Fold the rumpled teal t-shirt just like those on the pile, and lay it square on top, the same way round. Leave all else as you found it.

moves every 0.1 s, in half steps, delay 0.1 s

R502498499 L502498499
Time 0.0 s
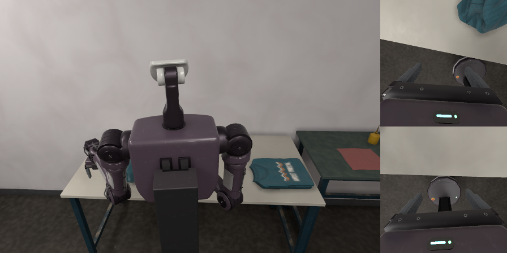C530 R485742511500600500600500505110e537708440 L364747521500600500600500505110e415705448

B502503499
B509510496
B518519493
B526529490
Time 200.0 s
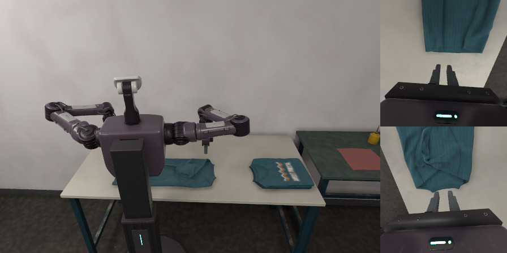C530 R519745574500600500508500600021e557662514 L367744592500600500492500400016e309654550

B484522477
B479530469
B475537463
B472543457
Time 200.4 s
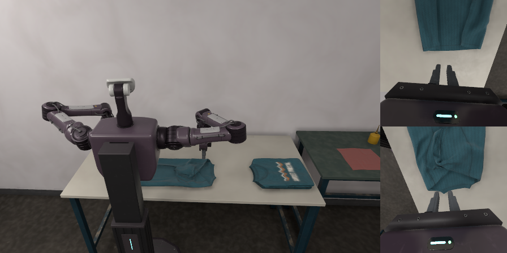C530 R514744558500600500516500599021e549662498 L364744588500600500485500401016e304654550

B470547452
B468551448
B465554445
B464556444
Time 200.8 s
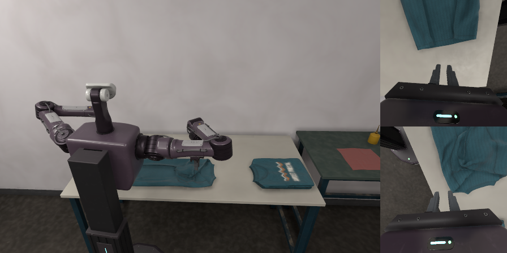C530 R501744530500600500531500595021e528662467 L358744583500600500470500405016e294654554

B464557443
B464557443
B464555444
B466553447
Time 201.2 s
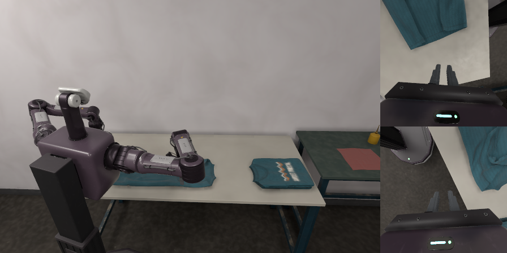C530 R481744500500600500547500588021e497662434 L349744577500600500454501411016e281654561

B469549451
B472544455
B475538461
B478532467
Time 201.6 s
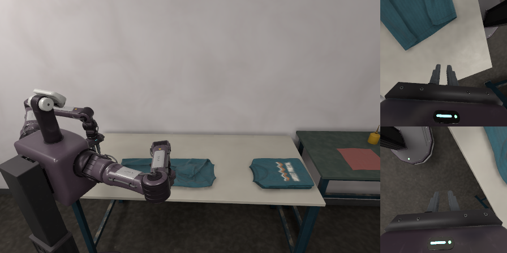C530 R459744477501600500560500580021e459662406 L340744574501600500440501420016e270654570

B483525474
B488517482
B493510490
hold
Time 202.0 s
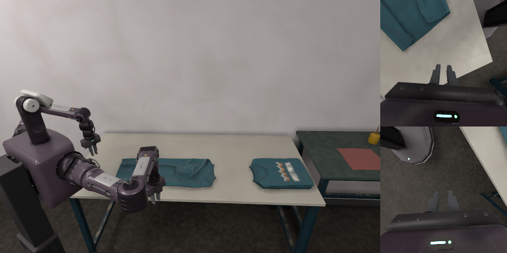C530 R449744469501600500565500576021e446662398 L337744573501600500435501424016e267654573

hold
hold
hold
hold
